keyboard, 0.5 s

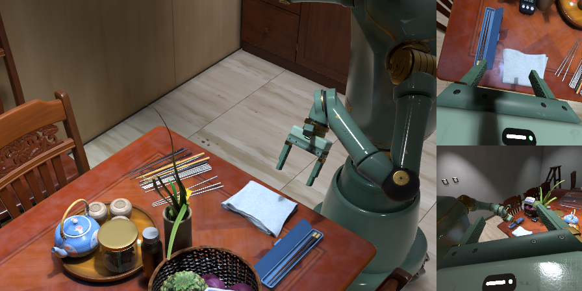R 161 806 1700, 14 7 -99, -98 -11 -14, 110. L 222 1154 1276, -37 82 -44, -75 1 66, 90. Camera 1317, 1 64 77, 100 -1 0

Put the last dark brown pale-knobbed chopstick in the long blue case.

esc
